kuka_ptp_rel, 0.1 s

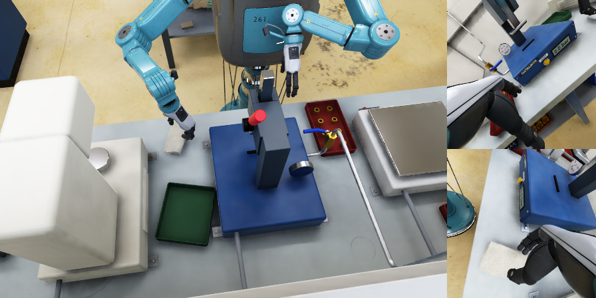R joints 47 57 -35 98 72 -92 -26, 448 -372 938, -26 -33 -91, 56 71 -42, 44, tips 15 17 124, 21 76 125, 4 77 125. L joints 79 16 -92 138 40 -115 112, 325 30 974, 0 0 -100, -100 0 0, 96, tips 15 12 123, 21 -106 124, 4 -106 125. Torso joints 328. Camera 1044 -277 1776, -51 5 -86, 13 99 -2

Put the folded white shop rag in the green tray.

R: PTP_REL {A1 -1.64, A2 1.43, A3 1.31, A4 1.15, A5 0.23, A6 1.98, A7 3.45}
R: GRIP(44.3)
